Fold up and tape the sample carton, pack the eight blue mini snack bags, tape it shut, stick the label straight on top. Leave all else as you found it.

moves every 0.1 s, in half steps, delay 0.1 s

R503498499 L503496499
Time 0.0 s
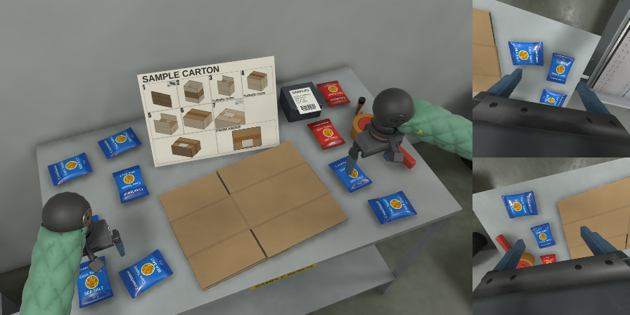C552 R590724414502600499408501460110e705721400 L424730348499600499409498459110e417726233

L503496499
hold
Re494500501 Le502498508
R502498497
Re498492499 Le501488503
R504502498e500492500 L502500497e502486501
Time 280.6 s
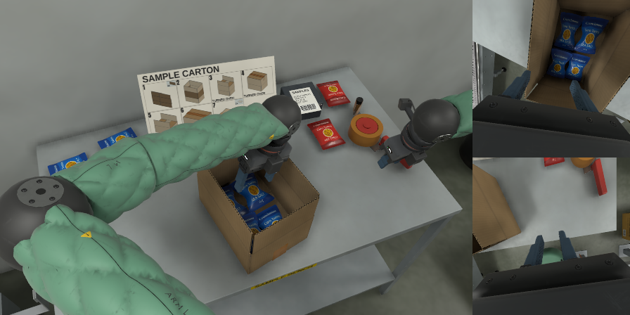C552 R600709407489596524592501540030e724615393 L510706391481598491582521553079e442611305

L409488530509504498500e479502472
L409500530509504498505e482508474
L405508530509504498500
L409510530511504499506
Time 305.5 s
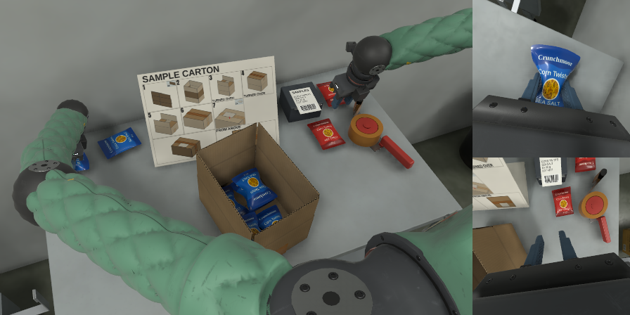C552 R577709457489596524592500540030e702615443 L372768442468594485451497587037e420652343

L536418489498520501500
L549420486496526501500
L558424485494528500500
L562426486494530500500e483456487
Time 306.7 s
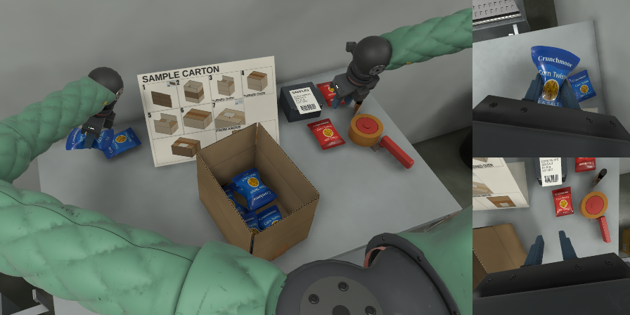C552 R577709457489596524592500540030e702615443 L405724433460592498508506599034e403623321

L576448481494528500500
L580452480494528500500
L582454481496528501500
L587462478496526501500
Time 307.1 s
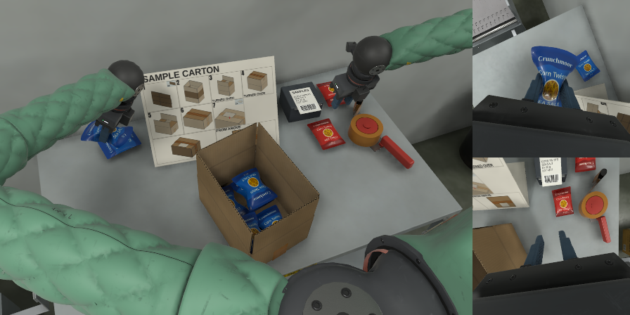C552 R577709457489596524592500540030e702616443 L420714430459591503529510595034e401618319

L584468479496524501500
L586470480496524501500e510490525
L586472480496522501500e511486530
L589476478496522501500e512488532
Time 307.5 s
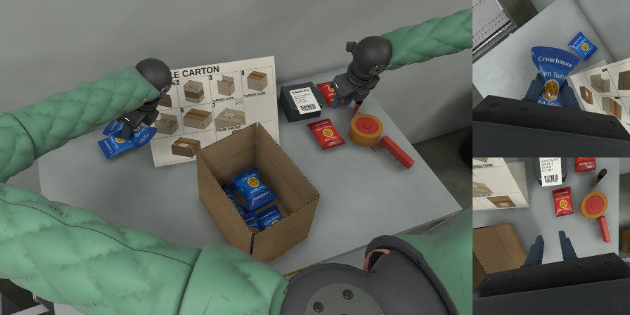C552 R577708457489596524592500540030e702615443 L438707426459591507545513588034e402614320

L589484476496522501500e512500532
L589480476496520501497e513498535
L590488473496520501496e514500539
L590484475496520499509e516498540
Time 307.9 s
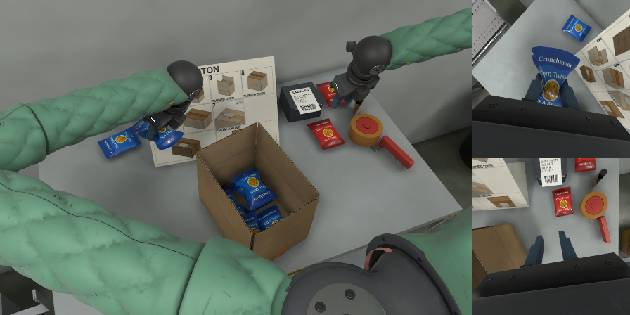C552 R578709457489596524592500540030e702616443 L456704422460591511558516580034e404613325

L592484475496520499497e520500543
L592486475496520501500e520500547
L595492472496522501497e525502554
L593498471496520501500e527506555
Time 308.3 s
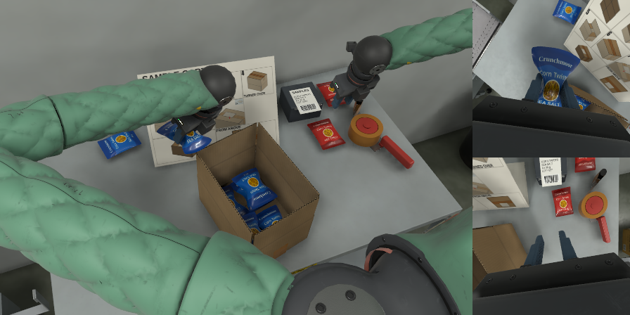C552 R578709457489596524592500540030e702615443 L474702417461591514569518570029e407612333

L592502473496520501497e530510558
L587512476496520501497e532516558
L583524477498520499500e534524557
L572546480498516499497e535534555
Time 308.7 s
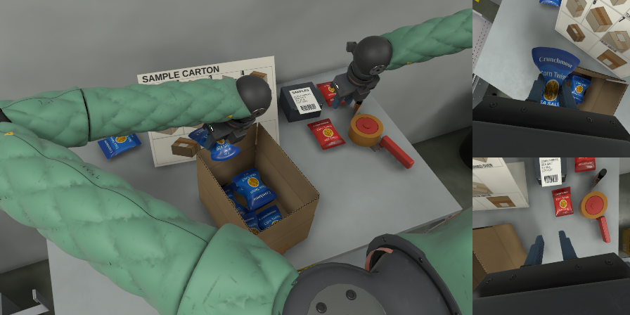C552 R578709457489596524592501540030e702615443 L493704413463591517578521559030e413614344

L553566481498512499500
L528578489498508499500
L508590492e516556517
L500592494e517554515
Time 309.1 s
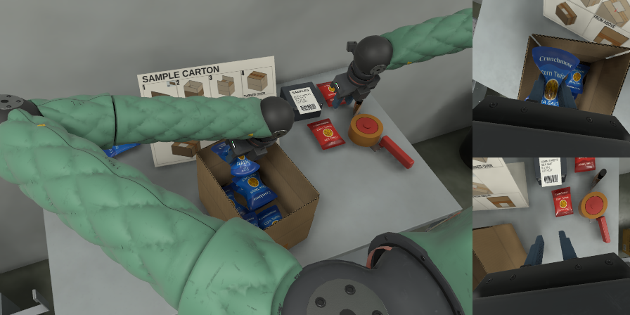C552 R578709457489596524592501540030e702615443 L502718410464591519582522552025e418624350

L497588495e517554513
L497590497e514556508
L494588500e515554506
L492590500e517554507
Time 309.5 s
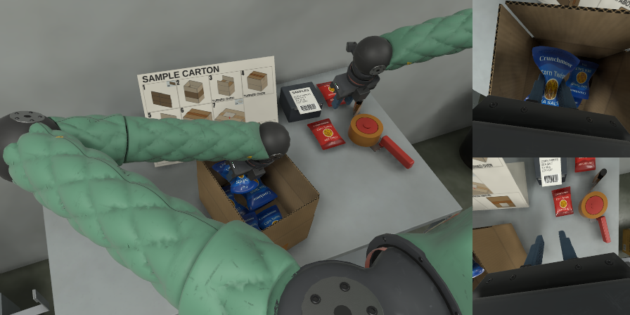C552 R578709457489596524592501540030e702615443 L502737410464592519582522553025e420635352

L492588500e517552507
L492576500
L488562499
L488546497
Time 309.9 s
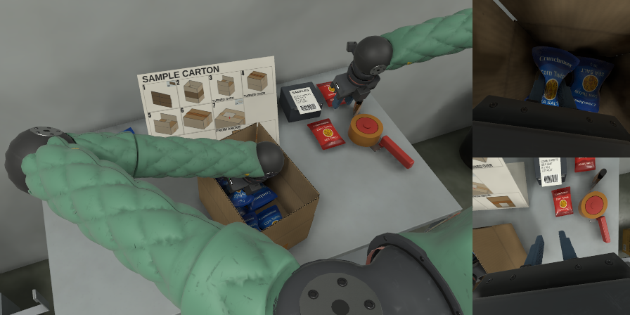C552 R578709457489596524592501540030e702615443 L500755411464592518582522552025e423644352

L492530498
L496514499
hold
hold
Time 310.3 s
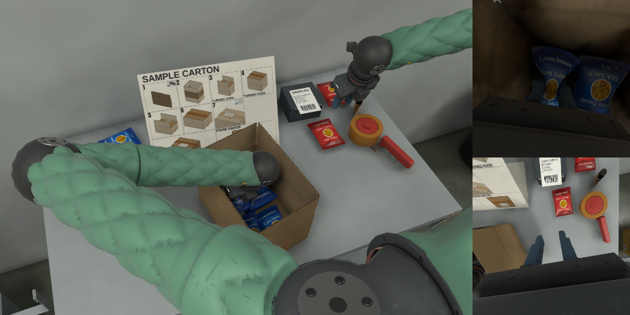C552 R578709457489596524592501540030e702615443 L499761411464592519582521552025e423647351

hold
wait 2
L497498497
hold
hold
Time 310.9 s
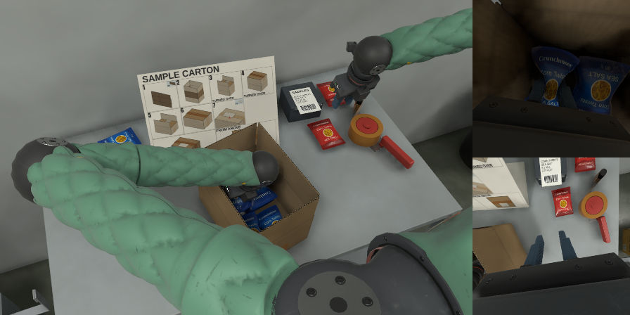C552 R578709457489596524592501540030e702615443 L498761411464592519582521552025e423647351

hold
L499500498500500500540
L499502498500500500540
L501502498500500500540
L501500498500500500524
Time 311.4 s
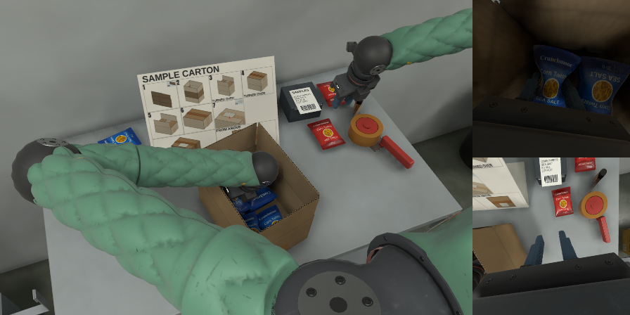C552 R578709457489596524592501540030e702615443 L498761411464592519582521552066e423647351

hold
hold
hold
hold
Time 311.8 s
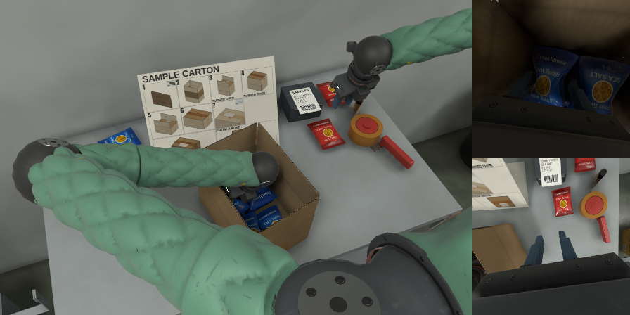C552 R578709457489596524592501540030e702615443 L498761411464592519582521552070e423647351

L501484496e504490509
L503470497
L507452498
L512444495
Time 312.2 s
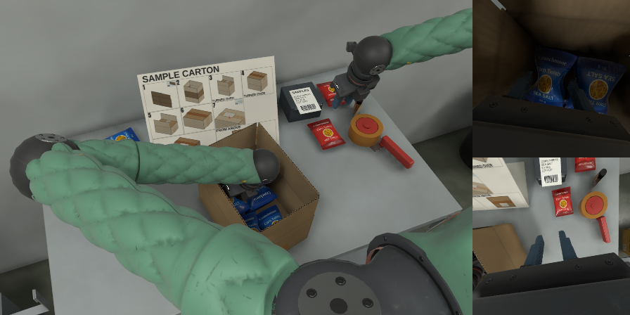C552 R578709457489596524592501540030e702615443 L499756411464592519582521552070e423644352

L511428497e496464507
L509414496e494456507
L509406498e493450504
L509404498e493452502
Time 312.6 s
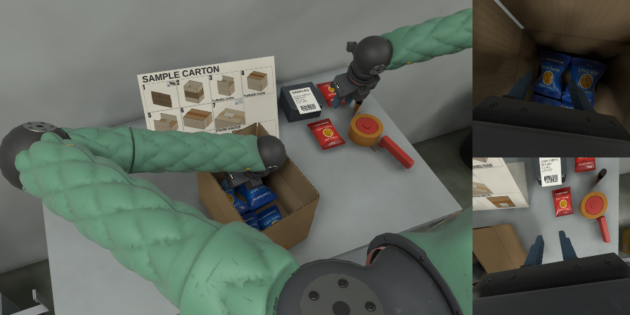C552 R578709457489596524592501540030e702615443 L501740410464592519582521552070e420635352

L506402502e493450502
L502406499e492452500
L501404498e489450495
L497406497500498500505e491450494
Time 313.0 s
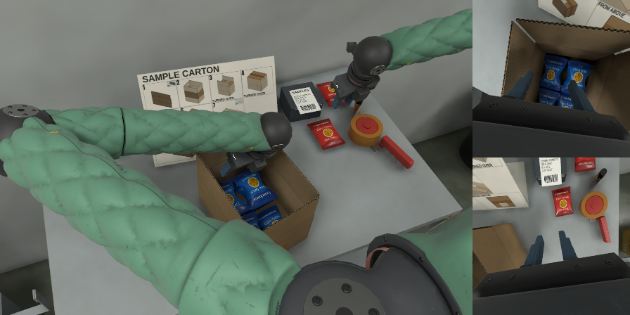C552 R578709457489596524592501540030e702616443 L502721411465592519583521552070e418624351

L481410501502490499500e484454481
L461422506501482496500e474462466
L437438510502476492500e471472453
L422458512502472492504
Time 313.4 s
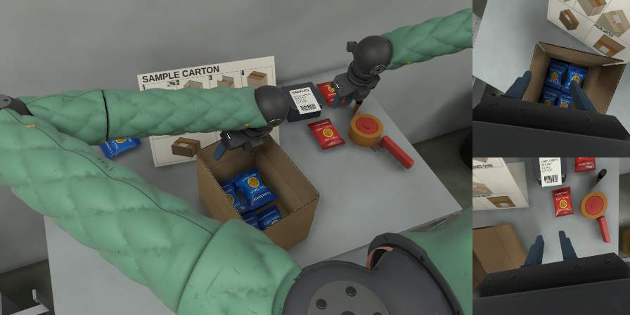C552 R578709457489596524592501540030e702616443 L496705412465592516577518561075e413615343

L415472514504470493500
L417486515504468493504
L418496513505468491500
L415500514505468491503e479502455
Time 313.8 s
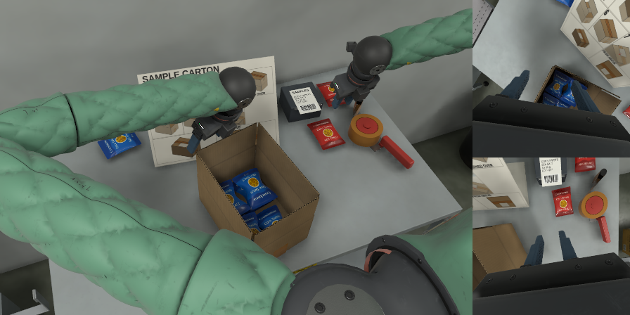C552 R578709457489596524592501540030e702616443 L479702416468594511562512577083e406615331

L413504514504468493500
L415504516504468493504
L415506514502468492500
L422504514505470491503
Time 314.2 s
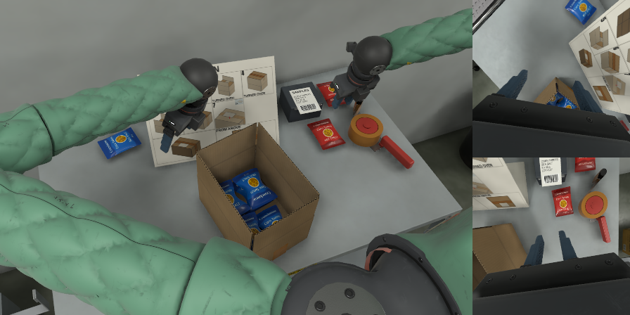C552 R578709457489596524592500540030e702616443 L461703419472596506544508590090e402616321

L422504514505470491500
L424508515504468493503e495510486
L426510519504468493500e499508496
L425514523504470493503
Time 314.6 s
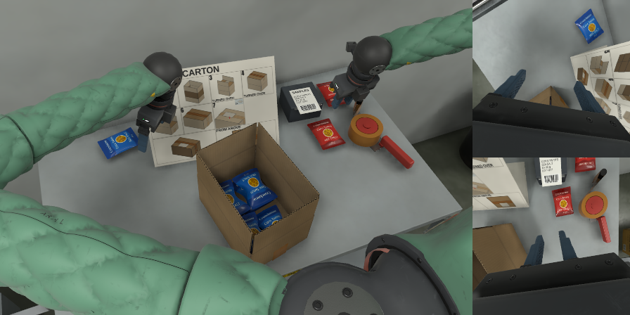C552 R577709457489596524592500540030e702615443 L446705422477597503523503597096e400617315

L426518528505470491500
L432524529505468491500
L437526535504468493500
L440530538504468493505
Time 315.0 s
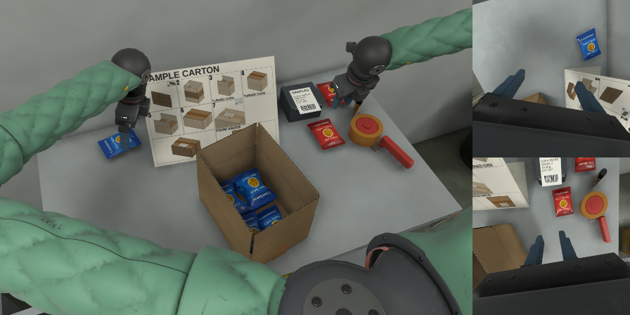C552 R577709457489596524592500540030e702615443 L431710429482598500501500600099e400621315

L444534545504468493500
L448540548504468493500e520528549
L455546550504470493500e524532558
L459550551504470493503e528538559
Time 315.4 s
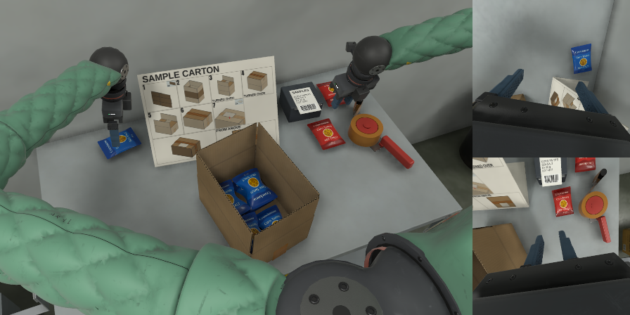C552 R577709457489596524592500540030e702615443 L420719439488599499478498597104e403626322

L463552554505470491500e533544563
L460554556504468493500
L463560554504470493500
L465560553506472493503
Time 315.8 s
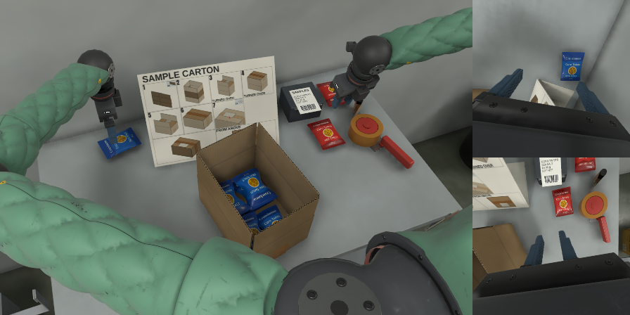C552 R577709457489596524592500540030e702615443 L412731451495600499457499590107e409633332

L469562554505476495500
L478564552503480497500
L489570549502486499500
L499574541
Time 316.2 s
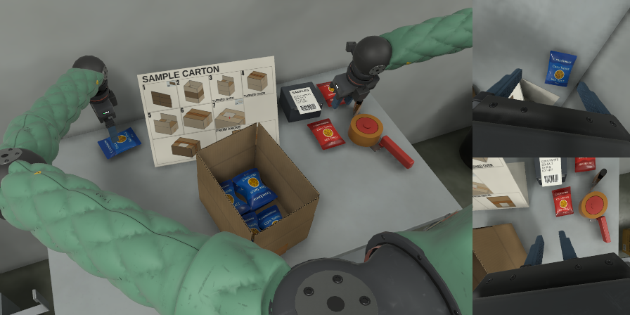C552 R577709457489596524592500540030e702615443 L406745462499600500444499583110e417643344

L507566537502498501500
L508552531
L507540521
L505530512
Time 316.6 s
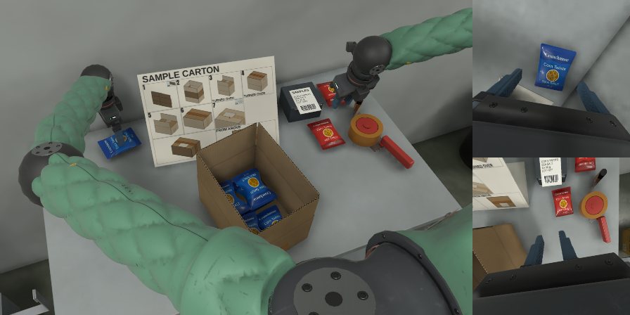C552 R578709457489596524592501540030e702615443 L407758468499600501443499582110e426652353

L503514505
L502504501
hold
hold
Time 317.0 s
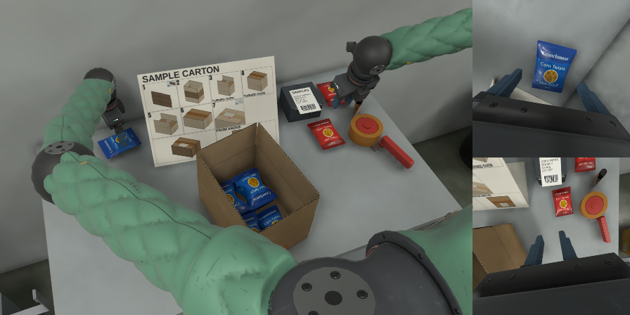C552 R578709457489596524592501540030e702615443 L408760470498600501443498582110e428653355

L501502496
L501510498
L501518498
L501526498500500500496
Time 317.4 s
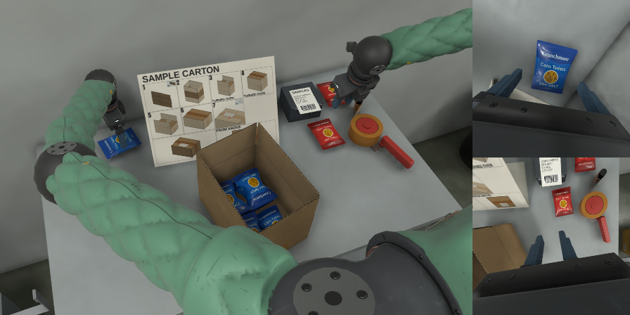C552 R578709457489596524592501540030e702615443 L408763470498600501443498582110e430655356

L499532496
L501536496502500501496
L503536497
L501530496500500500500
